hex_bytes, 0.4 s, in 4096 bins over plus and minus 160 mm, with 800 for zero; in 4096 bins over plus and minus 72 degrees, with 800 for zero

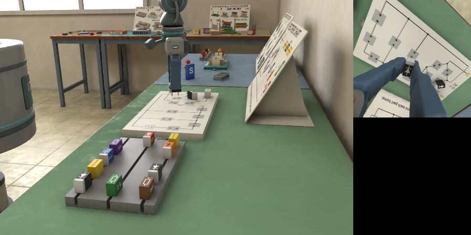R -12 254 1054, 0 100 1, -10 -1 99, 17. Base. Camera 356, -1 32 95, 100 2 0

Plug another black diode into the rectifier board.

60EB078597FB810569FFF800800800
